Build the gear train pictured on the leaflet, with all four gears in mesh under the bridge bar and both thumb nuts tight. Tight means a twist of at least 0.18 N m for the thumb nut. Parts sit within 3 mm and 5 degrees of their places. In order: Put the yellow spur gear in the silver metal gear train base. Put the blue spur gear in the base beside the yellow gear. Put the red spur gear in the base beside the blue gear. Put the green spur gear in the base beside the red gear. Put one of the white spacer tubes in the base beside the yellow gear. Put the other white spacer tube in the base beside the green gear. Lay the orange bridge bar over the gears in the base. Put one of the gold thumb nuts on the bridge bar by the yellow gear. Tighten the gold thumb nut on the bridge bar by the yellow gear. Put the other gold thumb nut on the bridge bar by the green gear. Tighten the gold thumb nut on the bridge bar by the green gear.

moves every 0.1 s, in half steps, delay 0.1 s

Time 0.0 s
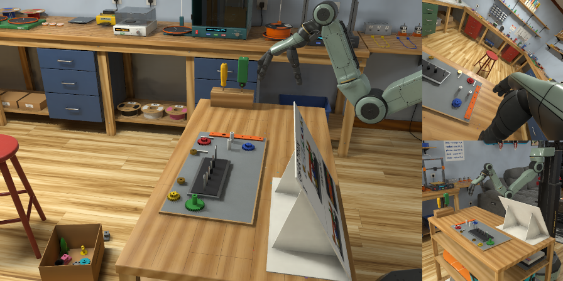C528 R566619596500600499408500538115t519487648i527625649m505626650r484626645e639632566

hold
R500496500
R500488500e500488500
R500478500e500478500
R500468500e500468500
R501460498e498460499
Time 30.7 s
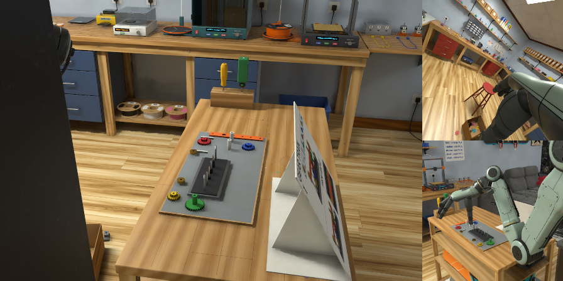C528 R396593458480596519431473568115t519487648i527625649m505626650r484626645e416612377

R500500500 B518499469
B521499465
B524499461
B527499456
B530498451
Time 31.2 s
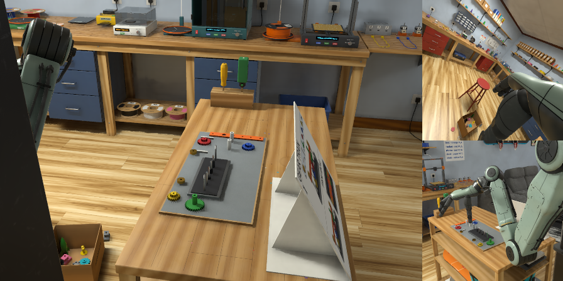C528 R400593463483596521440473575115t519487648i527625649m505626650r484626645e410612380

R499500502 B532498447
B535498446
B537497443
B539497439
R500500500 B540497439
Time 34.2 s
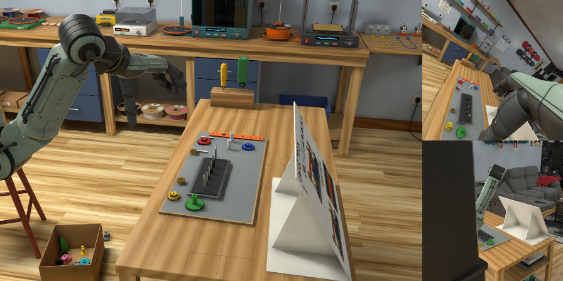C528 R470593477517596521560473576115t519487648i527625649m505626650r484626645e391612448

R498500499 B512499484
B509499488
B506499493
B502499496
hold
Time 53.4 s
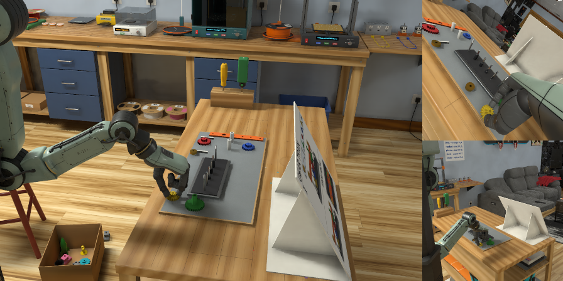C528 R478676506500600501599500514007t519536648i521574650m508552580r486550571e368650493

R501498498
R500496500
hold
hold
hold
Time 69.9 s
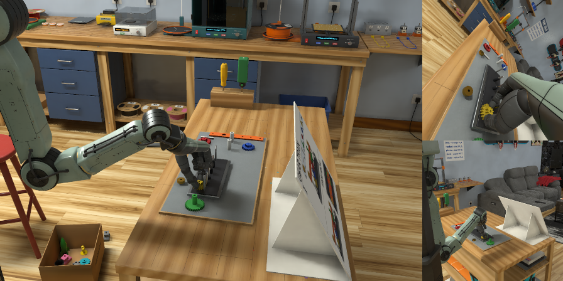C528 R496673516527595486548499588007t519536649i521573650m508552577r487550569e391650494

R500492500t501505499i501495499m500501501r500501501
R500490500t500504499i500496499m500500503r500500502
R500488500m500500504r500499503
R502488501
R502490501i501496499m500500502r500499502
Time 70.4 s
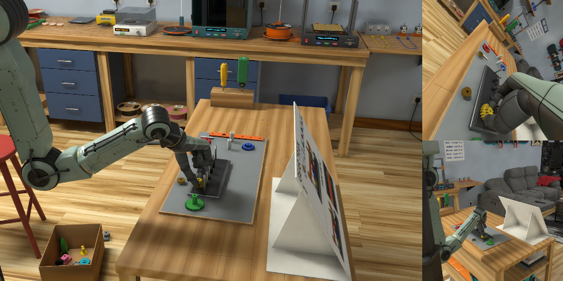C528 R495670516527595486548499588008t519536648i521574650m508553579r487550570e392650494

hold
R500498500
hold
hold
R500494500
R500486500t501505499
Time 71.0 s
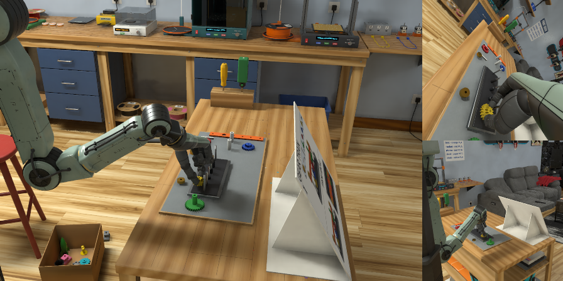C528 R496669516527595486548499588008t519536648i521574650m508553581r487549572e393650494

R500480500502502499500i500495498
R498478499502504499500
R499476498502504501500i500495499
R501476498502504501500
R502480501502504501500
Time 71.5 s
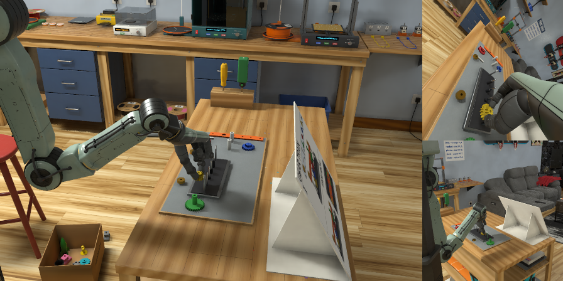C528 R495664516527595487550497587008t519536649i521574650m508553581r487549572e394650494

R504482501500506500500m500500499r500501499
R505486504500514500500
R507490506500522500500
R506496508500526500500
R508498509501526498500
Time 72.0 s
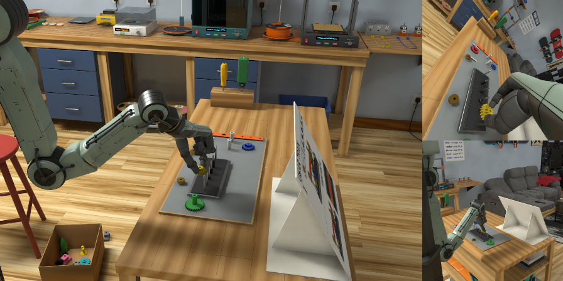C528 R497659516525596485559497580007t519536649i521573650m508553580r487550572e395650494

R510498507501526498500
R511500505500526500500
R511502505500526500500
R513502506498526499500
R513502506498522499500
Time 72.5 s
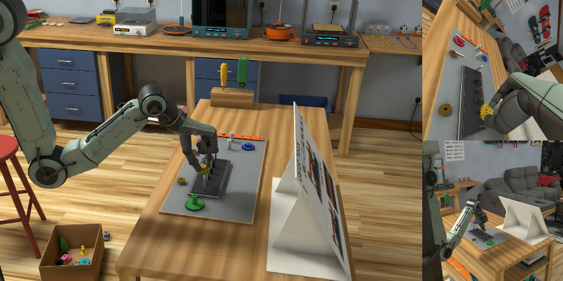C528 R499659518521596480576497564007t519536649i521573650m508553580r487550571e395650496

R511502505501520498500
R507502504501516498500
R505502504500510500500
hold
hold
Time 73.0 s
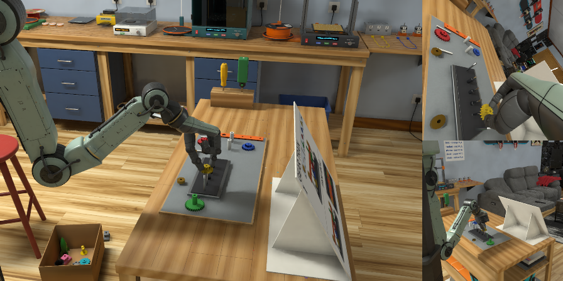C528 R502660519517596476588497548007t519536649i521573650m508553580r487550571e396649497

hold
hold
R499502502498500499500
R499504502
R500506500
R502506499
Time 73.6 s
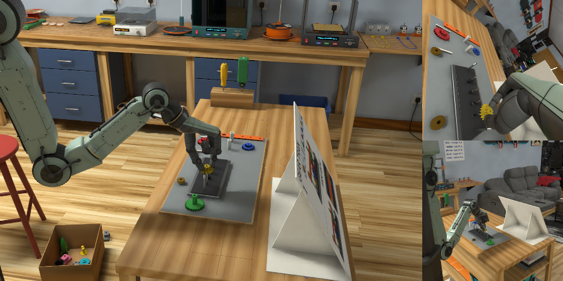C528 R502660519517595475588497548007t519536649i521573650m508553580r487550571e396649497

R502506499
R500506500
R500506500
R500504500
R500504500
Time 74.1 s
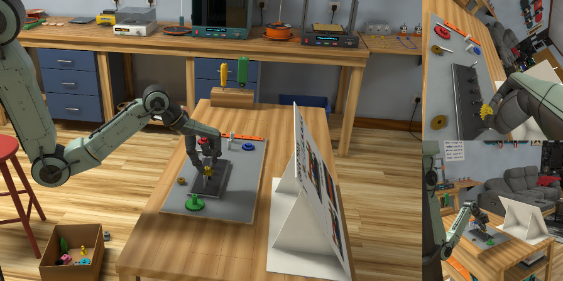C528 R502662519517595475588497548007t519536649i521573650m508553580r487550571e396650497

R500504500
R500506500
R500508500
R500510500
R500510500
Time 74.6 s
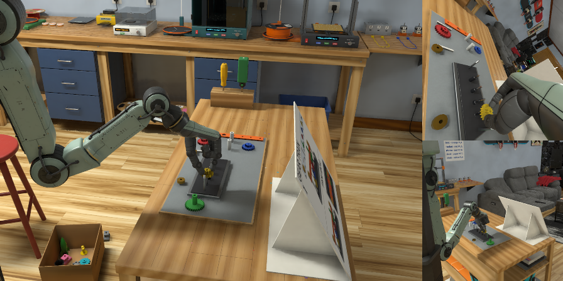C528 R502664519517595475588497548007t519536649i521573650m508553580r487550571e395650497

R502512501
R502512501
R500512500
R500512500
R500514500
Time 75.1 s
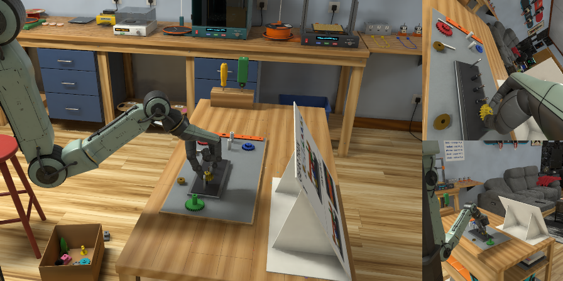C528 R502667519517595475588497548008t519536649i521573650m508553580r487550571e393650497

R500512500
R498510499
R498510499
R500510500
R500508500
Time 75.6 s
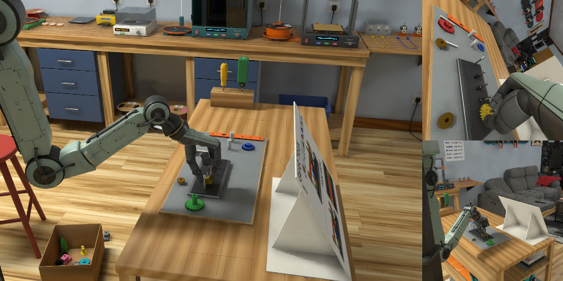C528 R502670519517595475588497548008t519536649i521573650m508553580r487550571e392650496

R500508500
R500506500
R500506500
hold
hold
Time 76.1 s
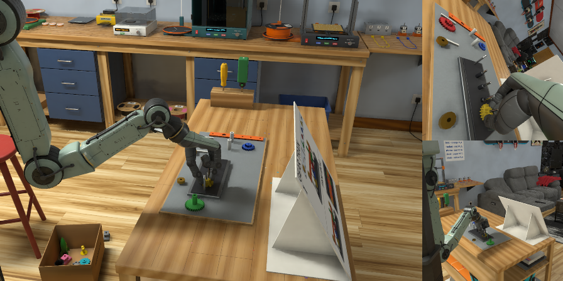C528 R502672519517595475588497548008t519536649i521573650m508553580r487550571e391650496

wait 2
Rt501503499i500498499
Rt501500500i500499500
Rt500499500i500501500
Rt500499500
Rt500499500i500501500
Rt500498500i500502500
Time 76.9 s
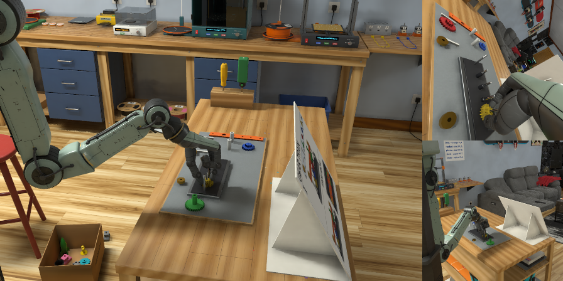C528 R502672519517595475588497548010t519534649i521574650m508553580r487550571e391650496

Rt500496500i499504500
Rt500495500i499504500
Rt500497500
Rt501500500i500502500m500500503r500499503
Rt501503500m500500506r500498505
Rm500500506r500499506
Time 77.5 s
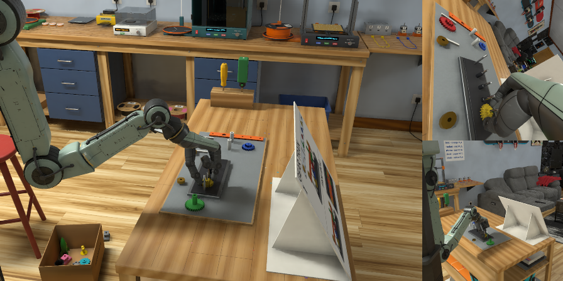C528 R502672519517595475588497548016t519531649i520579650m508553582r487550573e391650496

R500498500t500502500m500499504r500499504
R499492502m499500503
R499482502r500500501
R500472500r500500501
R502466499m500500501r500500501
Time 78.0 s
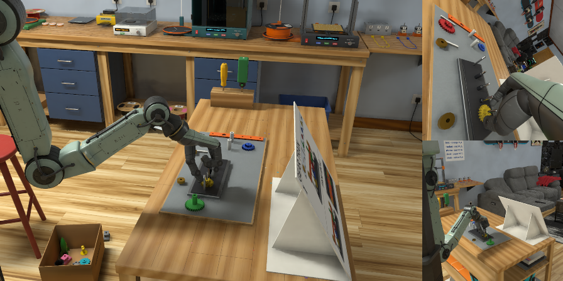C528 R502670520517595475588497548014t520533649i521580650m508552588r487548578e391650496

R502462501
R500460500m500500501
R500460500
R500466500
R500484500
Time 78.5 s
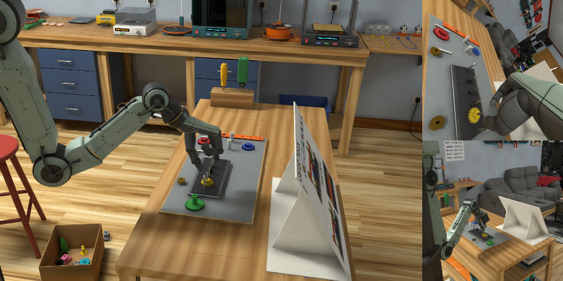C528 R502659519518595475588496548014t520533649i521580650m508552589r487548579e396649497

hold
hold
R511496512501502502500
R524492524503506503500
R539488532505508506500
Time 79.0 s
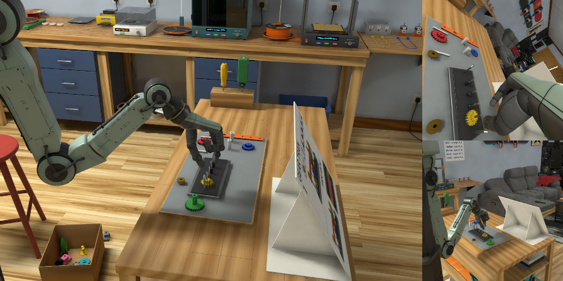C528 R503658520516596475588497547014t520533649i521580650m508552589r487548579e399649498

R547488539507508506500
R545488544508508507500
R540490547508508507500
R538490549507508504500
R535494550507508504500
